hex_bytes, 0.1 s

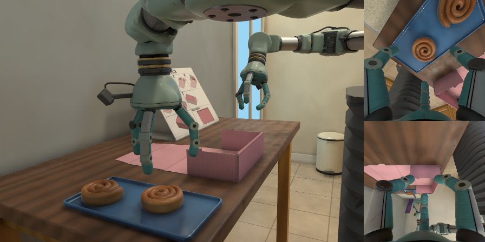R 219 126 941, -27 84 -47, 56 -27 -79, 49, tips 0 -32 147, 28 16 147, -28 16 147. L -48 160 519, 0 100 0, -73 0 68, 115, tips 0 66 147, 57 -33 147, -57 -33 147. Base. Camera 1067, -1 18 98, 100 4 0

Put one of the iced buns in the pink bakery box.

800800800800800800A7E8008008008008008008008008008028088398008008003238007E68017F18078008128077F9800800800
